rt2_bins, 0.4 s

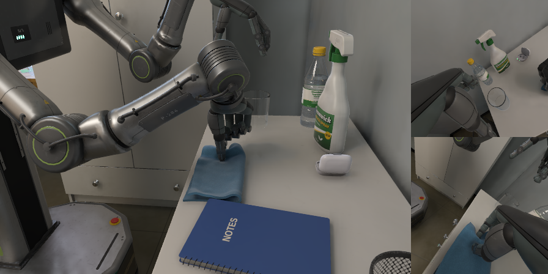R 686 -192 21, 0 0 -100, 2 100 0, 5, tips 18 39 148, 19 72 150, 8 52 88, -12 48 78, -26 47 71. L 707 45 208, 0 0 -100, -100 0 0, 114, tips 18 13 147, 25 -124 148, 5 -124 149, -15 -125 145, -33 -123 122. Camera 757 -850 364, -15 89 -42, 99 15 -4

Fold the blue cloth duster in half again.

0 128 125 128 128 129 128 255 128 132 128 129 122 128 128 128 128 128 128 128 128 128 128 128 128 128 128 128 128 0 128 128 128 128 128 128 128 128 128 128 128 128 128 128 128
